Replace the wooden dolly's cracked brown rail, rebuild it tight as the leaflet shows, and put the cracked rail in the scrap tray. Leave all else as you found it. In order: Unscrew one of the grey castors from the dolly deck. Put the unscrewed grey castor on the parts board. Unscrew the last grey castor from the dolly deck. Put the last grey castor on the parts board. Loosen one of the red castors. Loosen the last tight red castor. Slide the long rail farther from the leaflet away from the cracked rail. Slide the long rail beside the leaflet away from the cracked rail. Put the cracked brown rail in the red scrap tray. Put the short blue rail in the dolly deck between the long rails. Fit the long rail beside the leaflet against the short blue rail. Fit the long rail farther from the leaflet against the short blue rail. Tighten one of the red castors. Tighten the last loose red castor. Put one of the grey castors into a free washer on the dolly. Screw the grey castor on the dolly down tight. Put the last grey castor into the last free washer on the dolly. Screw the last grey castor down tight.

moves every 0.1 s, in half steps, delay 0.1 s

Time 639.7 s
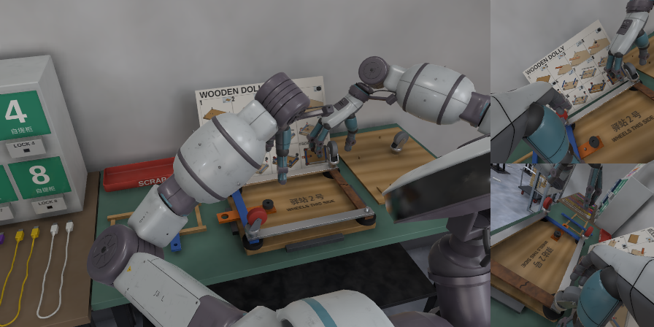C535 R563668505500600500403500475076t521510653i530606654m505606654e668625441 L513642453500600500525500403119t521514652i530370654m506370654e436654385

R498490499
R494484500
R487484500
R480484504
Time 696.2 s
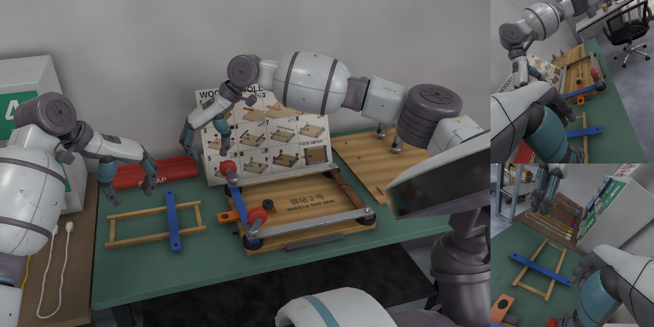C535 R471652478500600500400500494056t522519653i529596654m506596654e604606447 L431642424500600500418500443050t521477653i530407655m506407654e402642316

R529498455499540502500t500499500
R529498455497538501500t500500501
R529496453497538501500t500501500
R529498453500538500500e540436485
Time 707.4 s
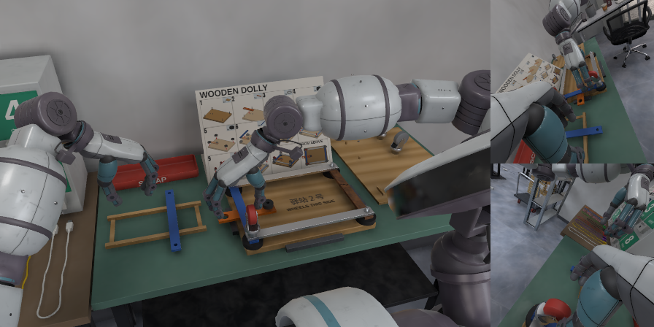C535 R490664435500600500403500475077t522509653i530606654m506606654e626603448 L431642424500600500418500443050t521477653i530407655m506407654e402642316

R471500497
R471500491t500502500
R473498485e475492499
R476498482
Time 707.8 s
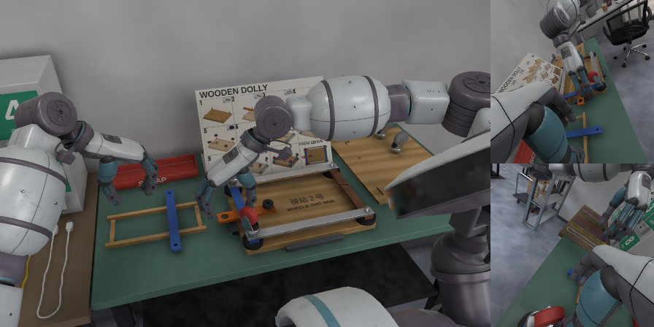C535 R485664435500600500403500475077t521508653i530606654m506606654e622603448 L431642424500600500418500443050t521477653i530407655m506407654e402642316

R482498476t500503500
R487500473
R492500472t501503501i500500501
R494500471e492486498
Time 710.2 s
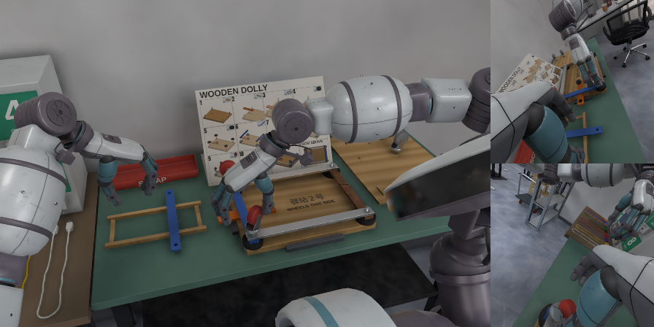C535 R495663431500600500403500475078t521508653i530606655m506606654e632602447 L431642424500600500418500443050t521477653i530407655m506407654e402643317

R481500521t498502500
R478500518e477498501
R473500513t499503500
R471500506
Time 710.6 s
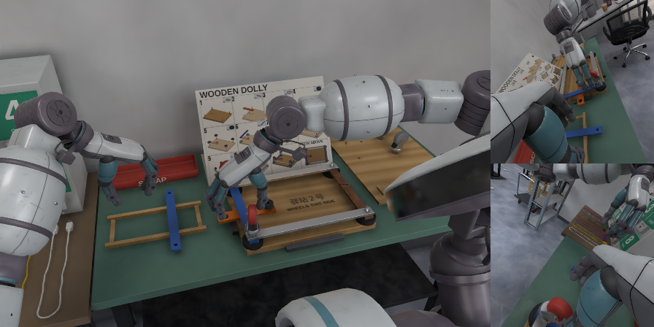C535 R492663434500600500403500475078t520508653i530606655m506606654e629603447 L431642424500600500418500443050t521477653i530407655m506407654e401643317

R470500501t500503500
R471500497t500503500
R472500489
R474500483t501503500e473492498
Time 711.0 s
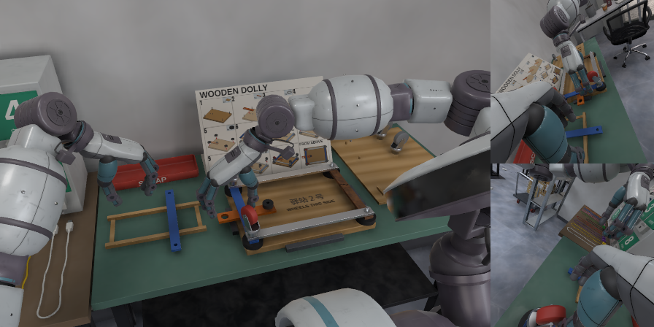C535 R485663435500600500403500475077t520509653i530606655m506606654e621603448 L431642424500600500418500443050t521477653i530407655m506407654e402643317

R477498480t501503500
R481498480
R490502484t502503500
hold
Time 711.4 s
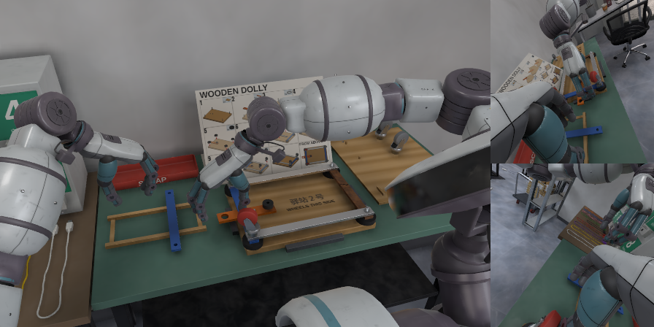C535 R481663431500600500403500475076t520510653i530606655m506606654e618601447 L431642424500600500418500443050t521477653i530407655m506407654e402642316

hold
Rt502501501
R500494500t501503500m500498500
R503472505t501506500i500496499m500495500
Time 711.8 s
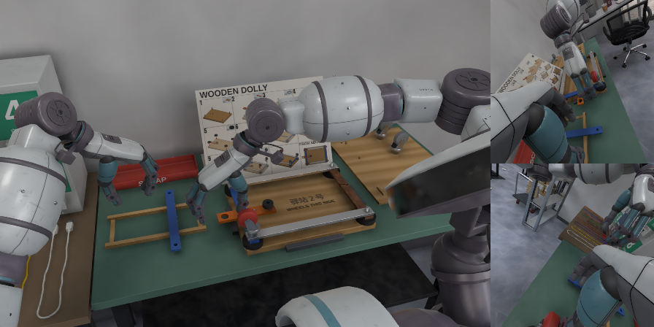C535 R481663431500600500403500475074t521511653i530606655m506606654e618601447 L431642424500600500418500443050t521477653i530407655m506407654e402642316

R510448509500502500500t501509500i500493500m500492500e510474495
R524442510500512500500t500510500i500490500m500490500
R539452508500524500500t500503500i500489500m500495500
R556472509500532500500t500502500i500495500m500495500e564444484
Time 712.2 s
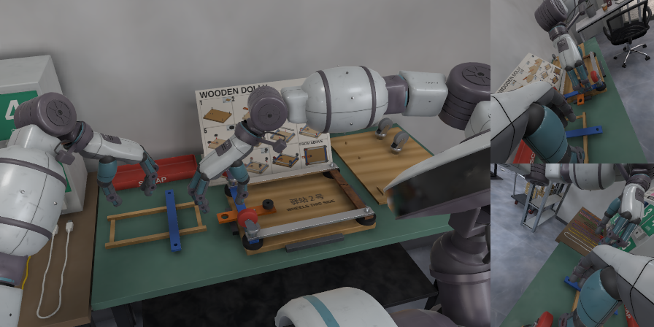C535 R483655432500600500402500478059t521519653i530600655m506599654e620597446 L431642424500600500418500443050t521477653i530407655m506407654e402642316

R564486509500538500500t500502500i500496500m500496500
R568496511500540500500
R570498511500540500500t500504500i500495500m500499500e570454476
R569498513500540500500t501500500i500499500m500499500
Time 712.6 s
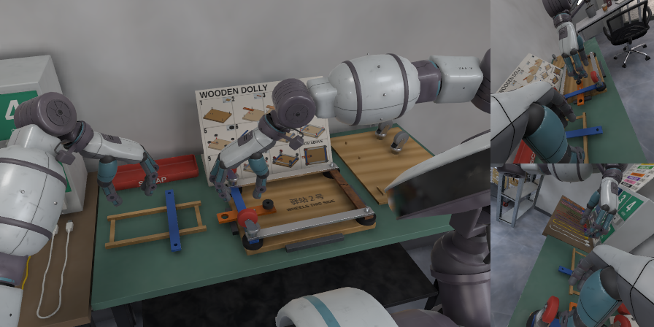C535 R497651434500600500400500507049t521523653i530592655m506593654e638584441 L431642424500600500418500443050t521477653i530407655m506407654e402642316

R569498513500540500500t500501500
R568500511500540500500e559494485
R566502510501540498500
R565502512501540498500
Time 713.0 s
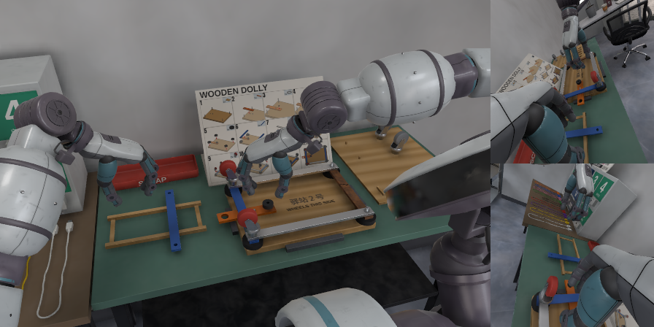C535 R511651437499600500406499535048t521524653i530592655m506592654e651581438 L431642424500600500418500443050t521477653i530407655m506407654e402642316

R567502513501540498500e554512489
R566504510501540498500e552532495
R566508510499540497500
R566510510501540498500
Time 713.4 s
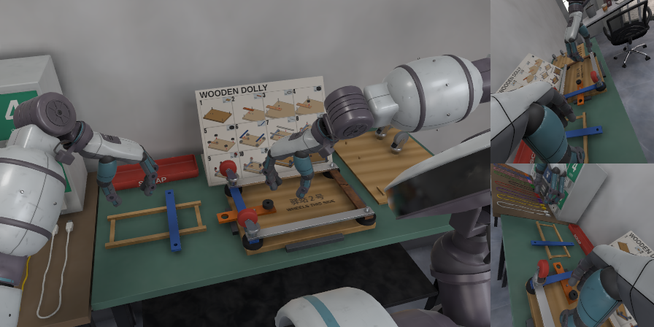C535 R524652439499600500420499560047t521524653i530592655m506592654e662584435 L431642424500600500418500443050t521477653i530407655m506407654e401643317

R566508510501542498500
R566512510501540498500e534494483
R565516514501540498500e534514492
R564522516501540498500e532534497
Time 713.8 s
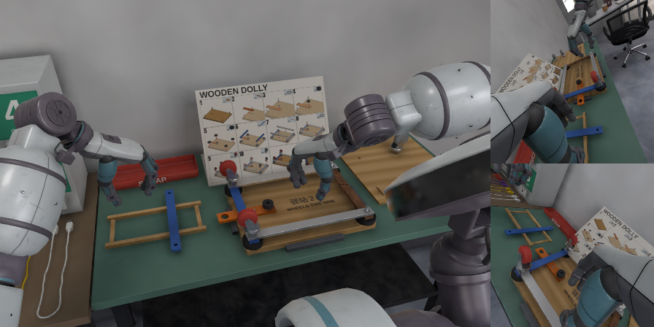C535 R536653441499600500438499578047t521524653i530592655m506592654e668584433 L431642424500600500418500443050t521477653i530407655m506407654e402643317

R565530514499540497500
R559538512499536497500
R548548509501532498500
R534562506501526498500
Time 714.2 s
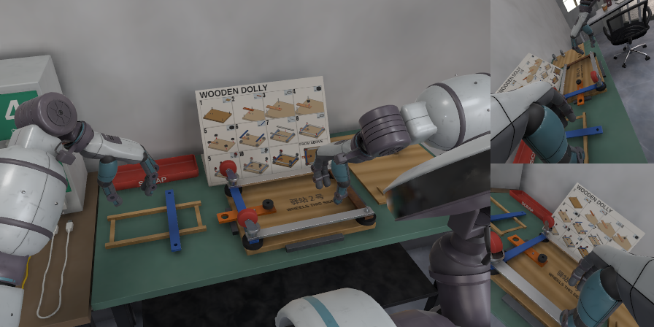C535 R549659444499600500462500592047t521524653i530592655m506592654e675590431 L431642425500600500417500444050t521477653i530407655m506407654e402643317

R521566507501518498500e492526512
R509546505
R501518503501502498500
hold
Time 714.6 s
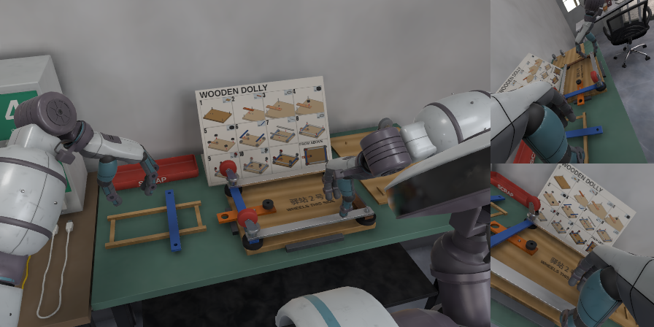C535 R554670445499600500475500597047t521524653i530592655m506592654e676595433 L431642425500600500418500443050t521477653i530407655m506407654e402642316

hold
R500508500t500502500i500498500m500499500
R501520498t500503500
R501528498t500507499i500495499m500498500
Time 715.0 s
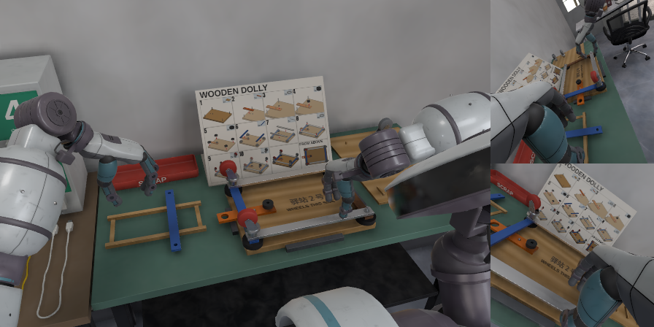C535 R554672445500600500475500597046t521525653i530591655m506591654e675597434 L431642424500600500418500443050t521477653i530407655m506407654e402642316

R500528500t500501500i500499500m500500501
R500526500t500499500i500501500m500499500
R502526501
R502526501e495508503
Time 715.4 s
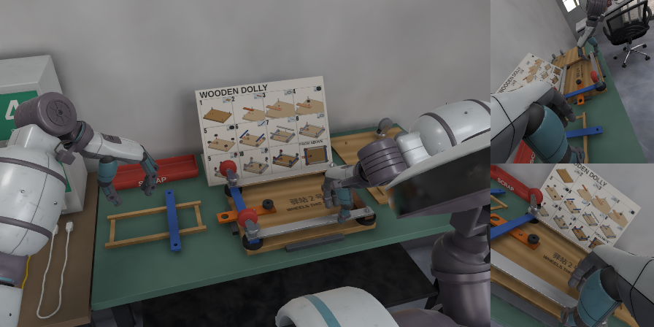C535 R554677445500600500475500597043t521527653i530589655m506591655e674600435 L431642424500600500418500443050t521477653i530407655m506407654e402642316

R500524500
R498514499
hold
hold
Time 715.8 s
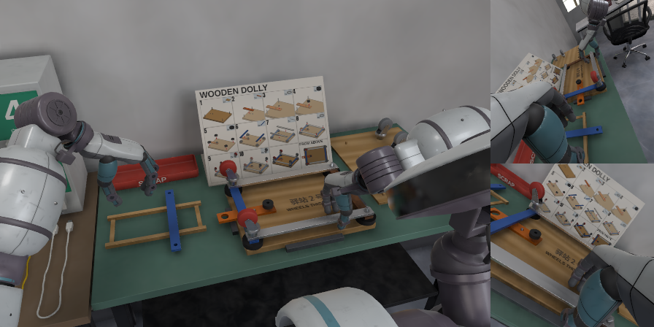C535 R554681445500600500475500597044t521526653i530590655m506590654e674601435 L431642424500600500418500443050t521477653i530407655m506407654e402642316

hold
Rt500503500i500497500m500497500
Rt500505500i500495500m500495500
hold
Rt500504500i500495500m500495500
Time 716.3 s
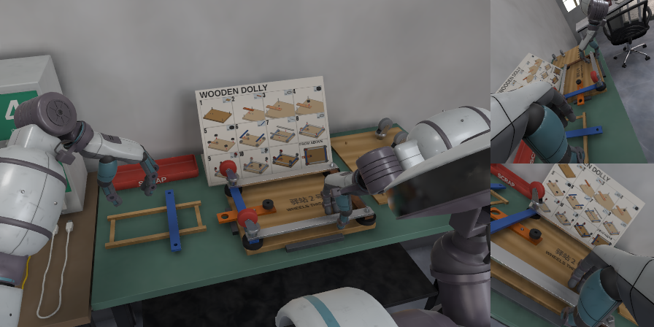C535 R554681445500600500475500597035t522530653i530586655m506586654e674601435 L431642424500600500418500443050t521477653i530407655m506407654e402642316

Rt500504500i500495500m500495500
Ri500495500
Rt500504500i500495500m500495500
Rt500504500i500495500m500495500
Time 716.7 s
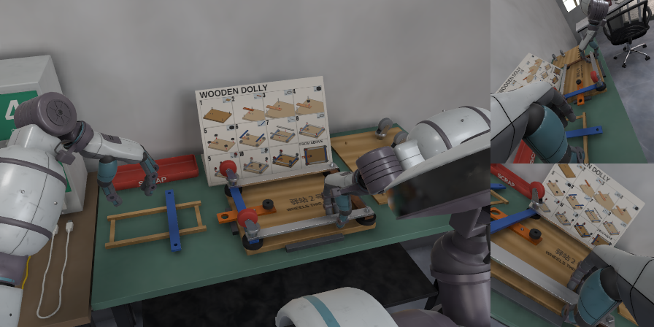C535 R554681445500600500475500597026t522534653i529580655m506581654e674601435 L431642424500600500418500443050t521477653i530407655m506407654e402642316

Rt500504500i500495500
Rt500501500i500499500m500501500
Rt500509498i500494498m500498499
Rt501520494i500488496m500494498
Rt503528490i500482493m501491496
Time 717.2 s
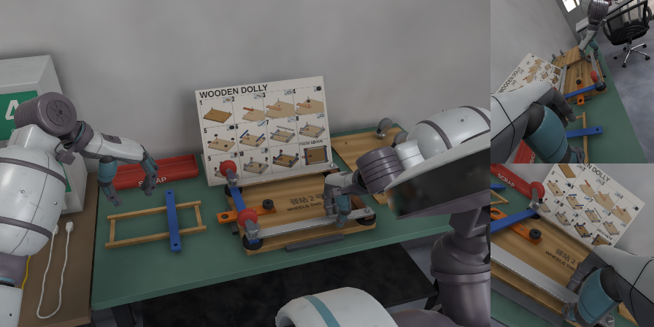C535 R554681445500600500475500597022t522536653i530578655m506579654e674601435 L431642424500600500418500443050t521477653i530407655m506407654e402642316

Rt503526491i500483494
Rt503526491i499482493m501490496
R500498500i499482494
R500496500501500498500
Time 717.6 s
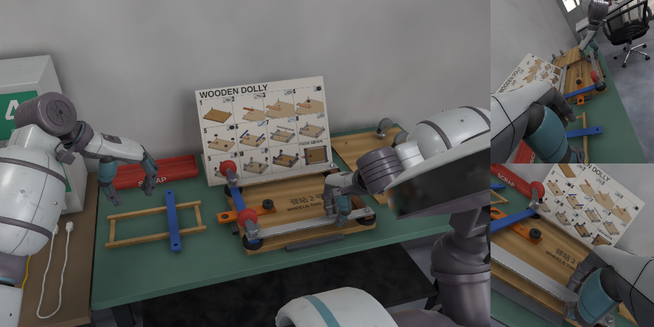C535 R555681445500600500475500597019t522538653i529577654m506578654e674601435 L431642424500600500418500443050t521477653i530407655m506407654e402642316

Rm500491497
R500494500501500498500
R500494500499500497500
R497494501
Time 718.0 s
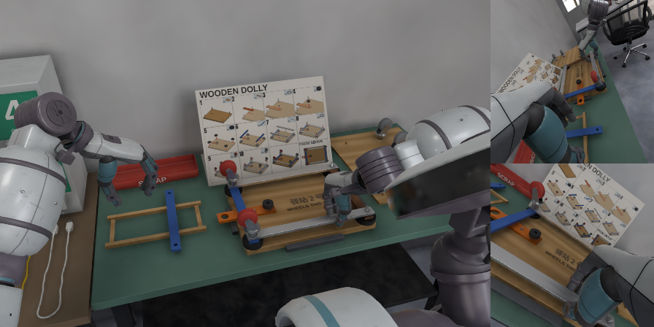C535 R555680445501600501475500597019t522538653i529577654m506578654e673600435 L431642424500600500418500443050t521477653i530407655m506407654e402642316

R498494499501500498500
R500494500501500496500
R500492500
R500494500501500498500
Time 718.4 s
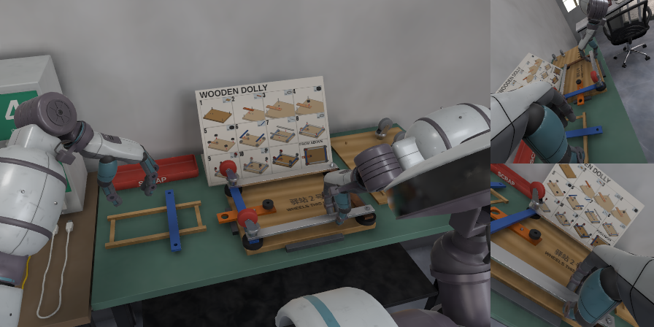C535 R555679445503600501475500597019t522538653i529577654m506578654e672599436 L431642424500600500418500443050t521477653i530407655m506407654e402642316

R500494500501500498500
R500494500501500496500
R498494499
R498494499
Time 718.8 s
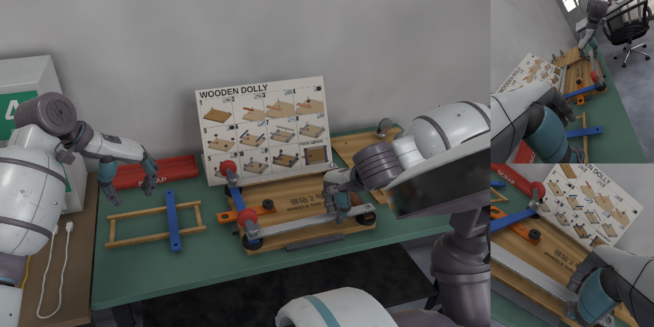C535 R554678445505600501475500597019t522538653i529577654m506578654e671598436 L431642424500600500418500443050t521477653i530407655m506407654e402642316

R500494500501500498500
R499492502501500496500
hold
hold
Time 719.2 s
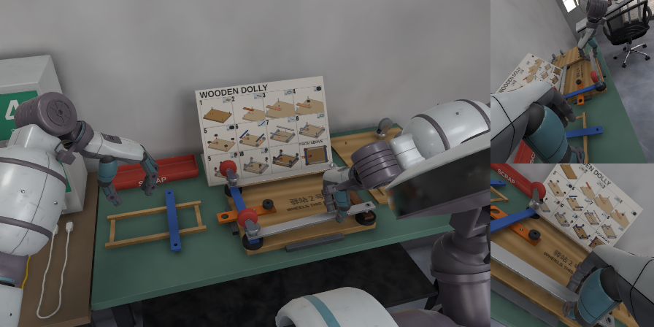C535 R554677445506600502475500597019t522538653i529577654m506578654e670597436 L431642424500600500418500443050t521477653i530407655m506407654e402642316

hold
R500498500
R501496498
R501496498501502498500
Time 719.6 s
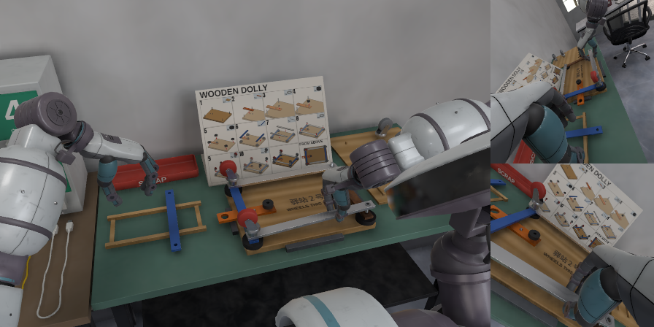C535 R554677445507600502475500597019t522538653i529577654m506578654e670597436 L431642424500600500418500443050t521477653i530407655m506407654e402642316

R499498496
R500500494500504500500
R502500492500504500500
R503500490500506500500
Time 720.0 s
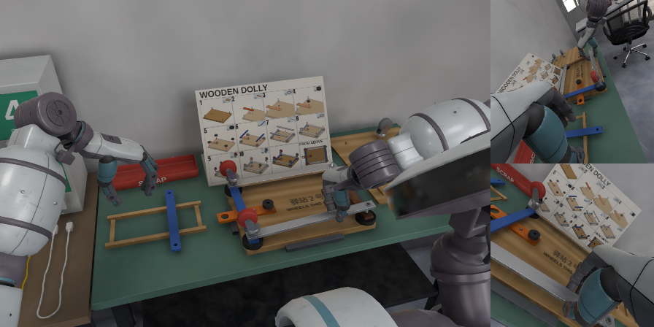C535 R554677444507600502476500597019t522538653i529577654m506578654e669597437 L431642424500600500418500443050t521477653i530407655m506407654e402642316

R502500488500506500500
R502500488500506500500e493494502
R503502490499506502500
R503504490
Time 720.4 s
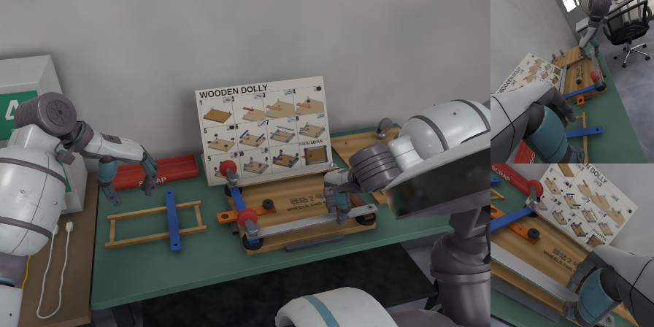C535 R555677442507600502480499598019t522538653i529577654m506578654e667596437 L431642424500600500418500443050t521477653i530407655m506407654e402642317

R505508491499504504500
R505510491499504504500
R504510493498506506500
R502510494
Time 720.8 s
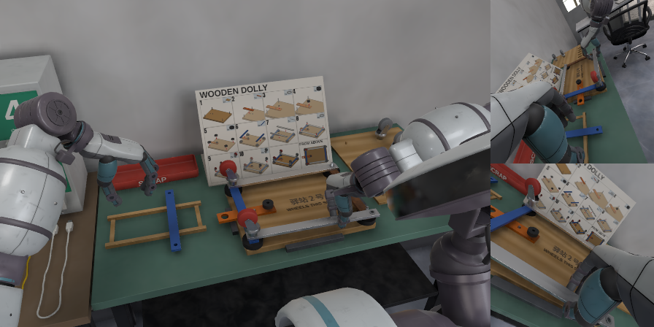C535 R556678440504600501483500599019t522538653i529577654m506578654e668598437 L431642424500600500418500443050t521477653i530407655m506407654e402642317

R501508498499502504500
R499508497499500504500
R501506498499500504500
hold
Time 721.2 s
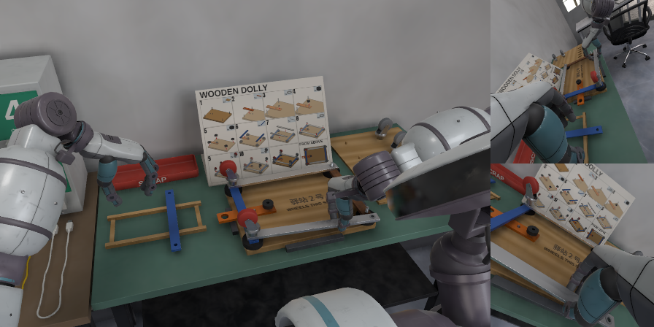C535 R555681439501600500485500599019t522538653i529577654m506578654e670601437 L431642424500600500418500443050t521477653i530407655m506407654e402642317

R500500500
hold
hold
R499502502499500502500
R499504502e503498499
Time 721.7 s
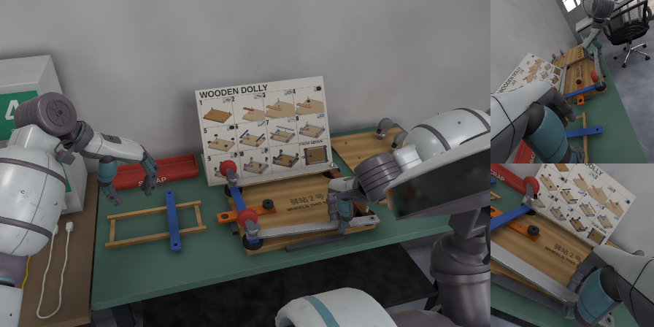C535 R556681439501600500485500599019t522538653i529577654m506578654e670601437 L431642424500600500418500443050t521477653i530407655m506407654e402642317

R502504501499500502500
R503504499501500503500
hold
R502504501499502504500
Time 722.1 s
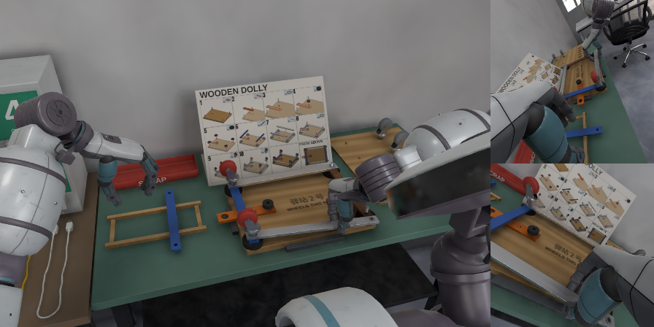C535 R556682439499600500485500599019t522538653i529577654m506578654e671601437 L431642424500600500418500443050t521477653i530407655m506407654e402642316

hold
R500502500499500502500
hold
hold
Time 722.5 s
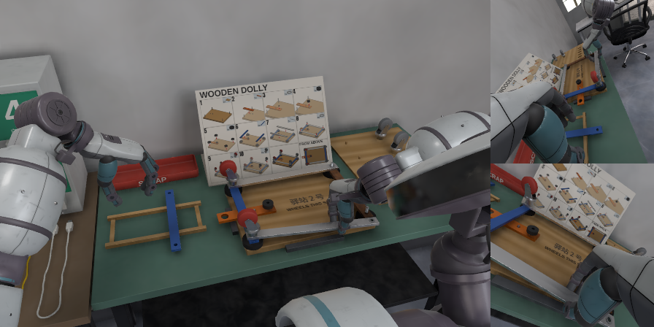C535 R556682439497600500485500599019t522538653i529577654m506578654e672602436 L431642424500600500418500443050t521477653i530407655m506407654e402642316

Rt502520494i500486495m500493497
Rt501507498i500495499m500497499
Rt500499500i500501500m500501500
hold
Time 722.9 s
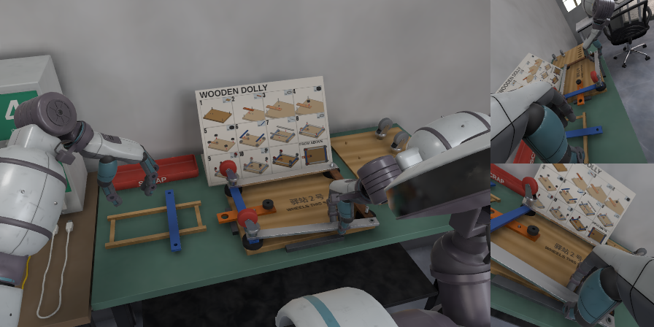C535 R556682439497600500485500599020t522537653i530577655m506578654e672602436 L431642424500600500418500443050t521477653i530407655m506407654e402642316

Ri500501500m500501500
Rt500500499i500501500m500501500
Rt500498500i500503500m500503500
Rt500493500i500508500m500508500
Rt500490501i500510500m500509500
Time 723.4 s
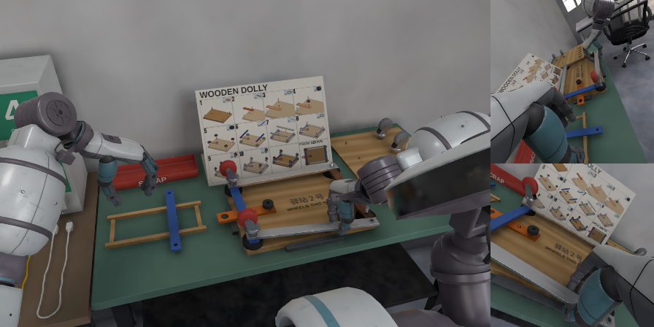C535 R556682439497600500485500599026t522534653i530581655m506581654e672602436 L431642424500600500418500443050t521477653i530407655m506407654e402642316

Rt500493500
Ri500503500
hold
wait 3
R500494500
